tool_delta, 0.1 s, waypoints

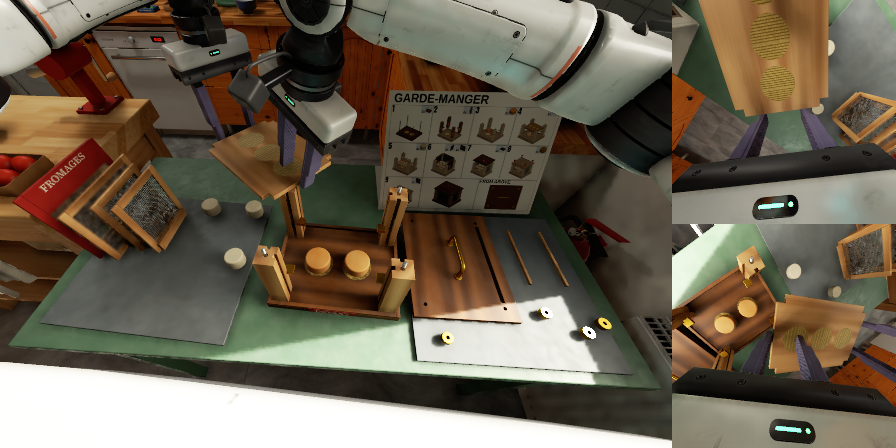R -67 286 337, -21 95 23, -66 -31 68, 44. L -215 306 486, 0 100 -1, -72 0 -70, 61. Base. Head 6 53. Camera 545, 0 80 61, 100 0 0

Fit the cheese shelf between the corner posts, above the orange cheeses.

R498503500496500501499 L513499499500503498501 B499500500 E496499
